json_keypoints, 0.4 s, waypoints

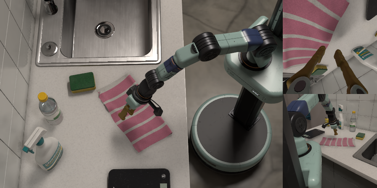R 498 -208 993, 45 -21 -87, 89 -1 47, 28. Camera 851 311 2579, -26 -31 -92, -70 71 -4
{"arm": {"points": [444.1, -183.6, 1097.1, 477.3, -207.9, 981.9, 519.4, -208.6, 1004.1]}}

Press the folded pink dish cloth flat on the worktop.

{"arm": {"points": [393.4, -318.3, 1083.4, 417.5, -349.9, 967.7, 454.6, -369.3, 990.5]}}
